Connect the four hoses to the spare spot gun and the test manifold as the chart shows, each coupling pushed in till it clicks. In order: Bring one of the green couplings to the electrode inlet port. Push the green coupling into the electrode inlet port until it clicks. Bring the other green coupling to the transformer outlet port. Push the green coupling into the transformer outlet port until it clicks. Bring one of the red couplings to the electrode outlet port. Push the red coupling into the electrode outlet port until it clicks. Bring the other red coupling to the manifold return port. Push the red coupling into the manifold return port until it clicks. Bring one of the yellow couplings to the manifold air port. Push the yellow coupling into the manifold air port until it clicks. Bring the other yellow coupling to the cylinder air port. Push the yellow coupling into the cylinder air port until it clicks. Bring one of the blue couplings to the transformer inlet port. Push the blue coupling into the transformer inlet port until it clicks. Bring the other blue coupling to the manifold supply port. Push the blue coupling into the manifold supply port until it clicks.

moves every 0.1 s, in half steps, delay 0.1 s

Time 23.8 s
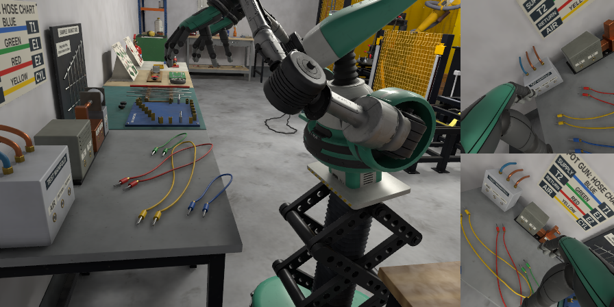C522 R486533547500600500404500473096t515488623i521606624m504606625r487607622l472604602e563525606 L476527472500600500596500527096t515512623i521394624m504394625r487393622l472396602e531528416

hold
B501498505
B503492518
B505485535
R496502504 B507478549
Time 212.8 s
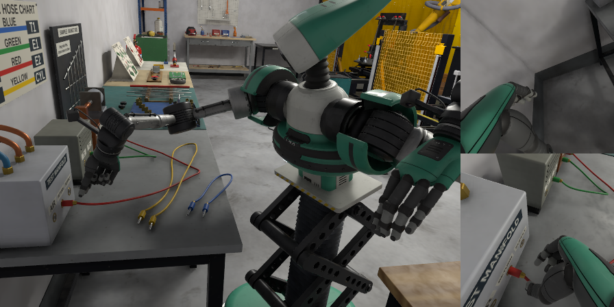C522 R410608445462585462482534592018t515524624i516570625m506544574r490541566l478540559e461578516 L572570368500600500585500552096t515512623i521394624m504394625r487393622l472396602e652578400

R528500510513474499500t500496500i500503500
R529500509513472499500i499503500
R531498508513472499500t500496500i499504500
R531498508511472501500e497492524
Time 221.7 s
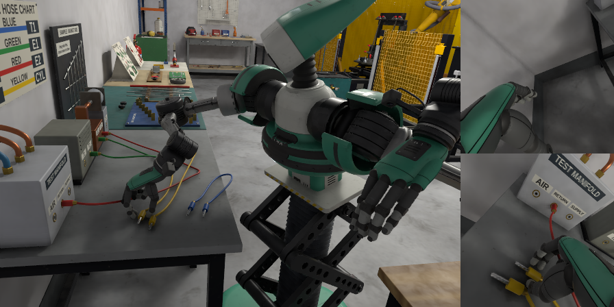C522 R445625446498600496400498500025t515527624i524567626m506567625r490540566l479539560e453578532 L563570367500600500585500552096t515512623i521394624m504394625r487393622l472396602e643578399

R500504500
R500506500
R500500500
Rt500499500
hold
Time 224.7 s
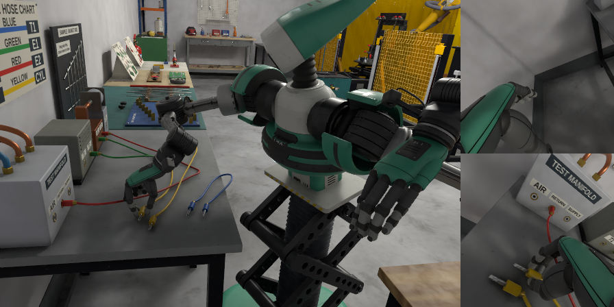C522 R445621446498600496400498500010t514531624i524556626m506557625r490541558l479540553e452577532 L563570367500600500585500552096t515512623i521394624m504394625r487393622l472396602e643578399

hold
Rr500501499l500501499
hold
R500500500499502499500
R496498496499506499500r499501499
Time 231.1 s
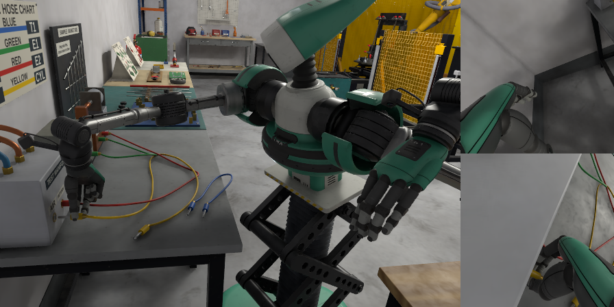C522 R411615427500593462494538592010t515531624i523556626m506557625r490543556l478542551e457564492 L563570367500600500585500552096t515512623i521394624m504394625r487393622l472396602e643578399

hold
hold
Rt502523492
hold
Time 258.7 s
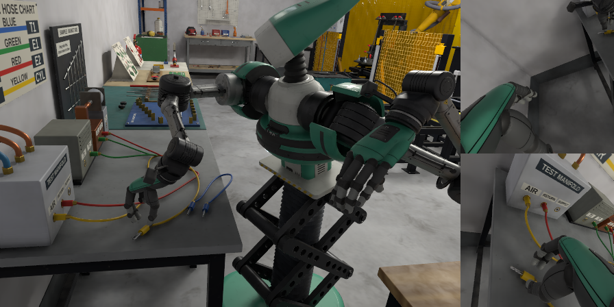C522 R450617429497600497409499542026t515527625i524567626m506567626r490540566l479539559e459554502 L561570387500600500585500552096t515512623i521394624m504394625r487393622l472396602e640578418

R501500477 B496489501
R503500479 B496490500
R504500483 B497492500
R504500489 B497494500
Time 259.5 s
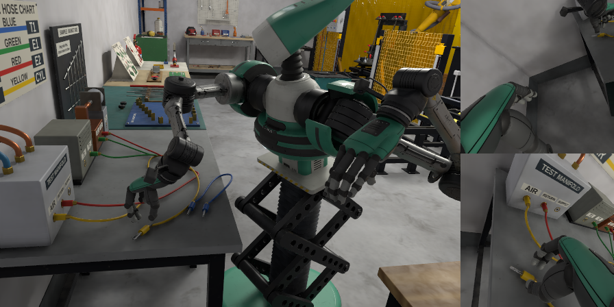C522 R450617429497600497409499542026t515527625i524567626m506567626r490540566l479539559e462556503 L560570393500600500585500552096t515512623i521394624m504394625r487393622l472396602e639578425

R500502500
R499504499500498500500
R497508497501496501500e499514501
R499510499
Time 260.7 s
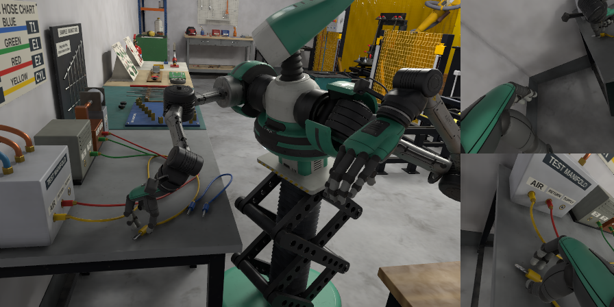C522 R450623428497600497408498540026t515527625i524567626m506567626r490540566l479539559e462562503 L560570393500600500585500552096t515512623i521394624m504394625r487393622l472396602e639578425

R500504500
R500504500
R500504500
R500504500
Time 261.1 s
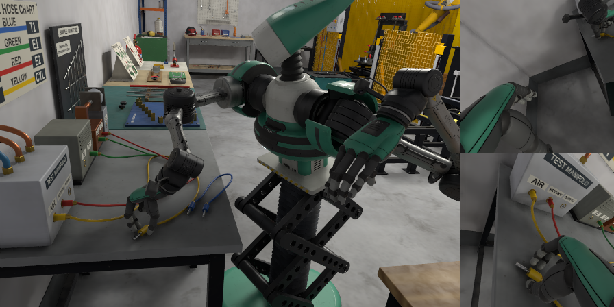C522 R450624428497600497408498540026t515527625i524567626m506567626r490540566l479539559e463564503 L560570393500600500585500552096t515512623i521394624m504394625r487393622l472396602e639578425

hold
R499504501
R499504501
R500500500
hold
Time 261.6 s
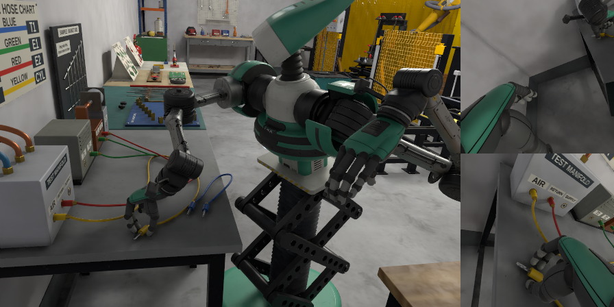C522 R450625428497600497408498540026t515527625i524567626m506567626r490540566l479539559e463564503 L560570393500600500585500552096t515512623i521394624m504394625r487393622l472396602e639578425

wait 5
R499502501
Rt500504500i500496500m500497500
R500504503t500506500i500494500m500495500
Ri500494500m500494500
R499504501500500500500t500507500i500494500m500494500
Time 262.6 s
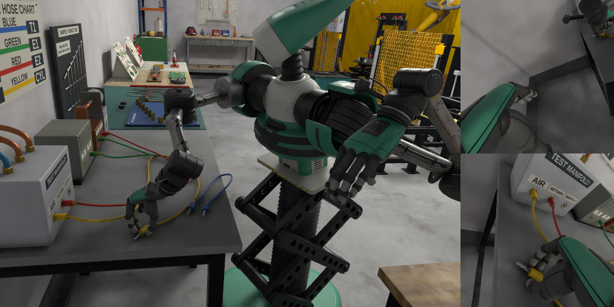C522 R450625428497600497408498540021t515528625i524564626m506564626r490540566l479539559e463564503 L560570393500600500585500552096t515512623i521394624m504394625r487393622l472396602e639578425

Rt499507500i500494500m500494500
Rt500507499i500493499m500494499
Rt500507498i499497499m500498499
Rt501514495i499495497m500496497r500500498l500500499
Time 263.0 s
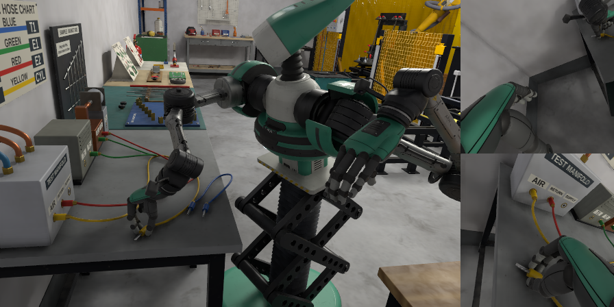C522 R450625428497600497408498540013t515531626i524558626m506559626r490540566l479539559e462564503 L560570393500600500585500552096t515512623i521394624m504394625r487393622l472396602e639578425

Rt502521493i498492497m499493496r500500497l500500497
Rt502521493i498491497m499492496
Rr500500497l501500497
Rt502519493r500500497
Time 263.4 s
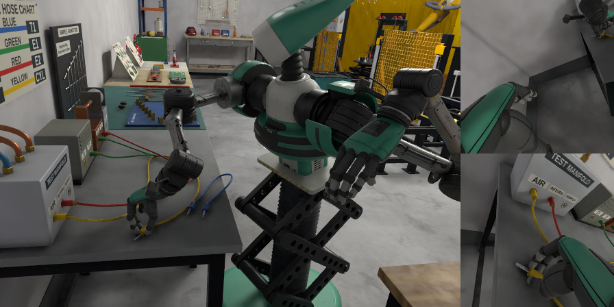C522 R450625428497600497408498540011t515533625i524559626m506559625r490540563l479539557e462565503 L560570393500600500585500552096t515512623i521394624m504394625r487393622l472396602e639578425

Rr500500497l500500498
Rr500500497l500500498
hold
Rt501519494r500501497l500501498
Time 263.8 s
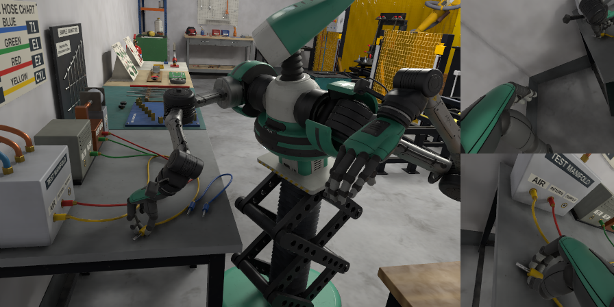C522 R450625428497600497408498540011t515533624i524559626m506559625r491540559l479539554e462565503 L560570393500600500585500552096t515512623i521394624m504394625r487393622l472396602e639578425

hold
R499502501t501520493i498489496m500491496
R499498501t502521493r499501499l500501499
R499492501
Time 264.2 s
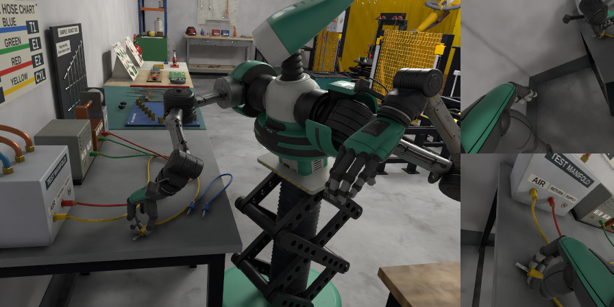C522 R450625428497600497408498540011t515533625i523559626m506559625r491541557l479540552e462565503 L560570393500600500585500552096t515512623i521394624m504394625r487393622l472396602e639578425

R500486500r499501499l500501499
R500480500
R500476500
R500476500
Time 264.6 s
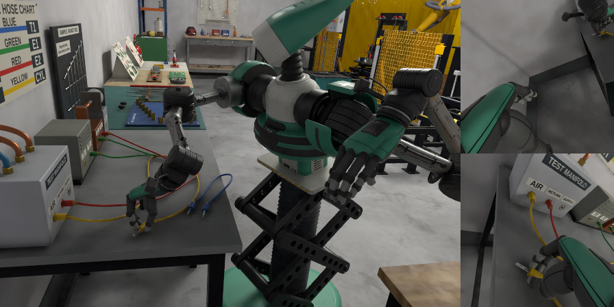C522 R450622428497600497408498540010t515533625i523559626m506559625r490542556l478542551e462563503 L560570393500600500585500552096t515512623i521394624m504394625r487393622l472396602e639578425

R499484501
hold
hold
hold
R493482507499502499500
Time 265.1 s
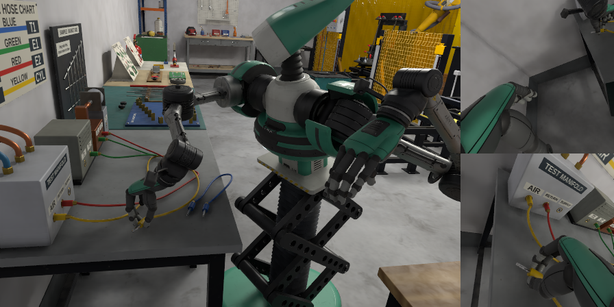C522 R449619429497600497408498540010t515533625i523559626m506559625r490542556l478542551e462562504 L560570393500600500585500552096t515512623i521394624m504394625r487393622l472396602e639578425

R484464515499506499500
R473446524497510497500e480468523
R468438533496512496500e478448530
R466440540496514496500e478438538
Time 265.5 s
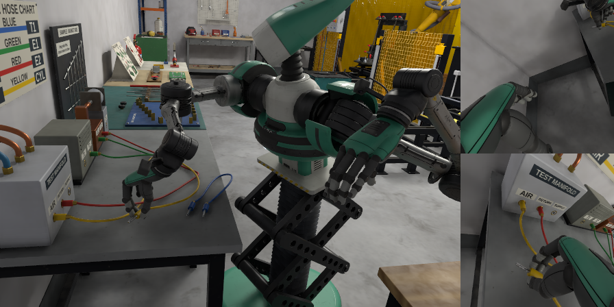C522 R446612431498600496410500544010t515533625i523559626m506559625r490542556l478542551e459558507 L560571393500600500585500552096t515512623i521394624m504394625r487393622l472396602e639578425

R468446545497514497500e480444541
R470456551497514497500e479454545
R470456553496512496500e481456551
R468460560496514496500e482456558
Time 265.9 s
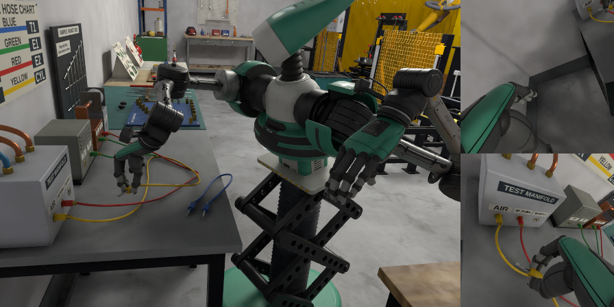C522 R439601441499600492415503553010t515533625i523559626m506559625r490542556l478542551e454546516 L560570393500600500585500552096t515512623i521394624m504394625r487393622l472396602e639578425

R466460567496514496500e488446562
R467472572496514496500e488458564
R467468572496514496500
R471480576497514497500e492472569 Le499502499
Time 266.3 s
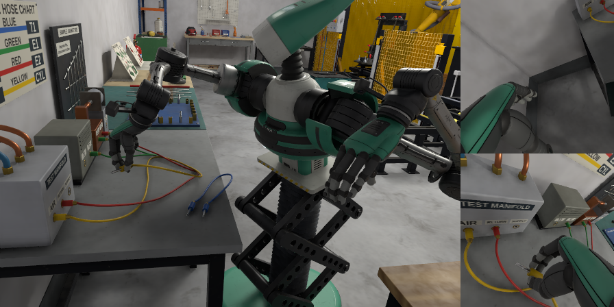C522 R432593455501599488421508561010t515533625i523559626m506559625r490542556l478542551e451536529 L560570393500600500585500552096t515512623i521394624m504394625r487393622l472396602e640578425

R474482576497514497500e499468571
R477486577496514496500
R480490577496514496500
R480490577496514496500
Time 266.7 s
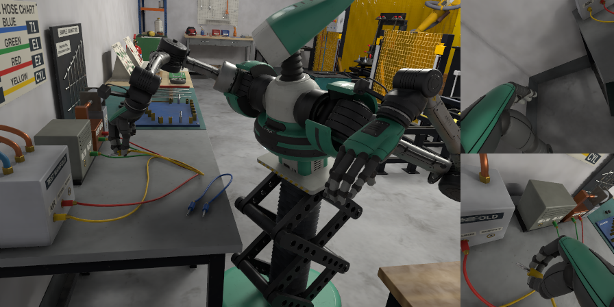C522 R426589471503599485428512568010t515533625i523559626m506559625r490542556l478542551e450532545 L560571393500600500585500552096t515512623i521394624m504394625r487393622l472396602e639579425

R481490578498514494500
R480492580499514496500e507504571
R478494578497514497500
R480496577496514496500
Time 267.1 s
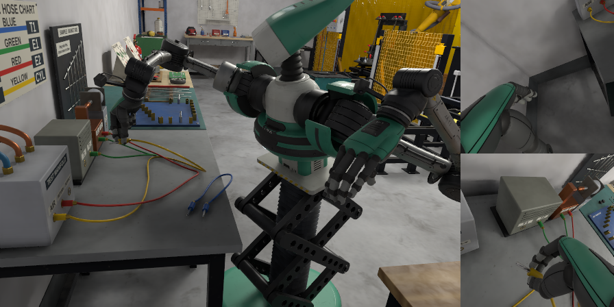C522 R422587488504598482436517575010t515533625i523559626m506559625r490542556l478542551e450533561 L560570393500600500585500552096t515512623i521394624m504394625r487393622l472396602e639579425

R481496578496514496500
R481498578496514496500e517514565
R478500578497514497500
R477498579497514497500
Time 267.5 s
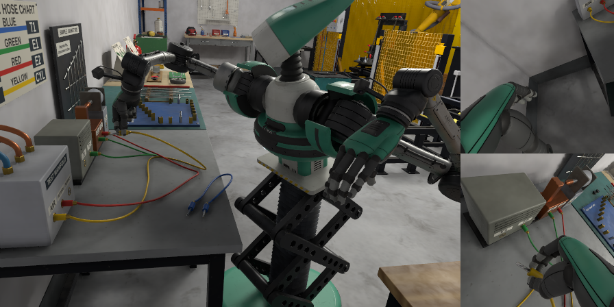C522 R417587504505597477445521581010t515533625i523559626m506559625r490542556l478542551e453537576 L559570393500600500585500552096t515512623i521394624m504394625r487393622l472396602e639578425

R477500579496512496500
R477498577496512496500
R478502578497514497500
R481504578497512497500
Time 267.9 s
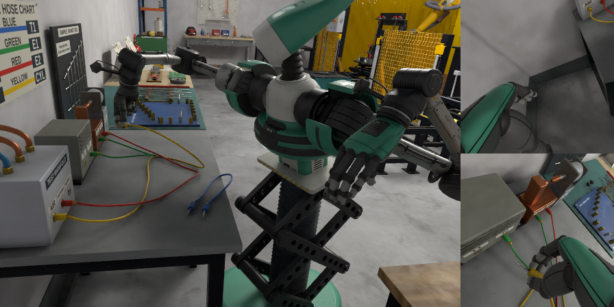C522 R412586521505596474454526585010t515533625i523559626m506559625r490542556l478542551e458542589 L560571393500600500585500552096t515512623i521394624m504394625r487393622l472396602e639578425

R484506578497512497500
R484506578497512497500
R487508579497510497500
R488512580499510499500
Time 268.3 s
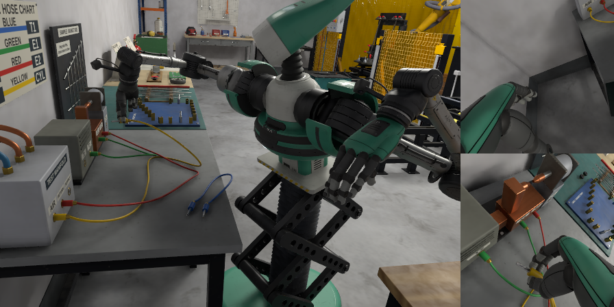C522 R408588538505596471463529588010t515533625i523559626m506559625r490542556l478542551e464548599 L560570393500600500585500552096t515512623i521394624m504394625r487393622l472396602e639578425

R489516582499510499500
R489516584497510497500
R489516584497512497500
R488518583497512497500
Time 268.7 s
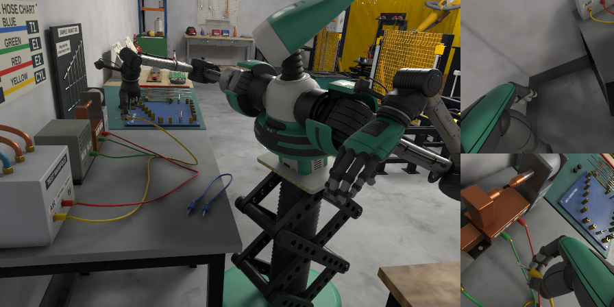C522 R406591556505595468470532590010t515533625i523559626m506559625r490542556l478542551e472553607 L560570393500600500585500552096t515512623i521394624m504394625r487393622l472396602e639578425

R487522579497510497500
R487522576496510498500e523524517
R486522571497510500500
R482526570499508499500
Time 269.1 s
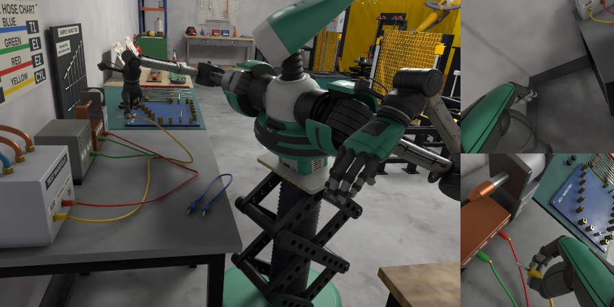C522 R403595573504594465479535591010t515533625i523559626m506559625r490542556l478542551e478558611 L560570393500600500585500552096t515512623i521394624m504394625r487393622l472396602e639578425

R479528570499508499500
R480532571
R480534568500504500500
R476538564500504500500t500520493r500501499
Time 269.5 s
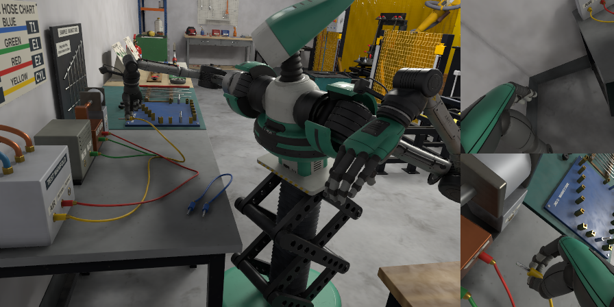C522 R398601589503593463484537592010t516533625i523559626m506559625r490542556l478542551e480560613 L560570393500600500585500552096t515512623i521394624m504394625r487393622l472396602e639579425

R472542562500504500500
R475542557
R481540548500502500500
R484532536500502500500
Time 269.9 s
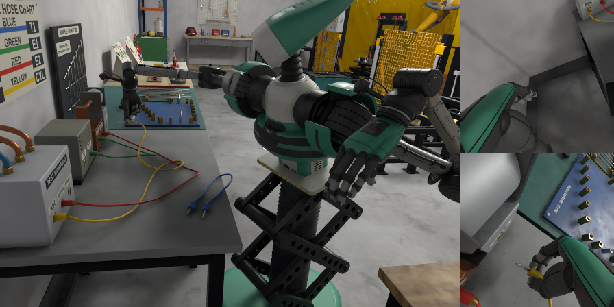C522 R393609601503593463487537592010t515533625i523559626m506559625r490543556l478542551e480560612 L560570393500600500585500552096t515512623i521394624m504394625r487393622l472396602e639579425

R486522526
R492510512
R498504504500502500500
hold
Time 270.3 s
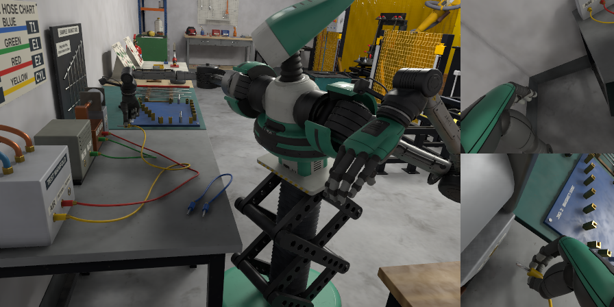C522 R390616608503593462488538592010t515533625i523559626m506559625r490543556l478542551e478559611 L559570393500600500585500552096t515512623i521394624m504394625r487393622l472396602e639579425

hold
R501498499
hold
R500498500t501521493i499488496e500484500 Le506490510
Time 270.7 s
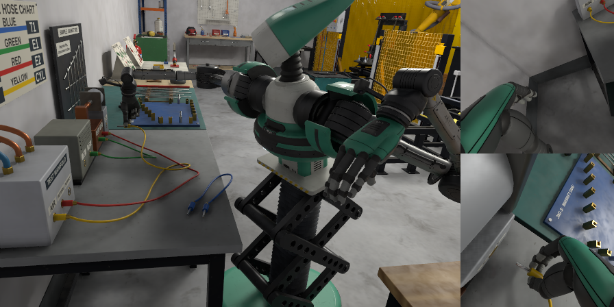C522 R390616608503593462488538592010t515533625i523559626m506559625r490543556l478542551e478559611 L560570393500600500585500552096t515512623i521394624m504394625r487393622l472396602e639579425

R493498498501498501500t501522492i498488495m499490496
R486498496500498503500i498488495
R483502496500498500500t502522492
R480498496499498501500
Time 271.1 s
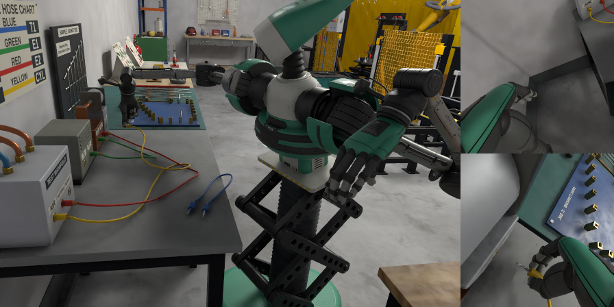C522 R388616608502593462487538592010t515533625i524558625m506558625r490543556l478542551e477557610 L560571393500600500585500552096t515512623i521394624m504394625r487393622l472396602e640577426

R482496495500496503500
R486496496
R485496495500498503500
R483496496500498503500
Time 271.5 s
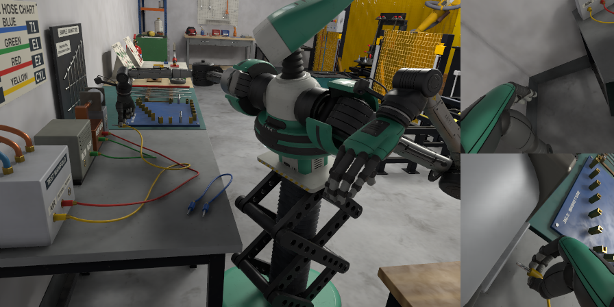C522 R385615607502593462485538591010t515533625i524558625m506558626r490543556l478542551e474556608 L559570393500600500585500552096t515512623i521394624m504394625r487393622l472396602e640578426

R482496497
R482496497500498500500
hold
R497500500501498501500
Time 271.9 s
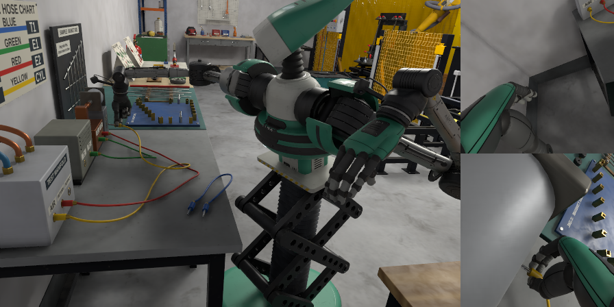C522 R381615606502593462484538591010t515533625i524558625m506558626r490543556l478542551e470555606 L559570393500600500585500552096t515512623i521394624m504394625r487393622l472396602e640578426

hold
hold
hold
hold
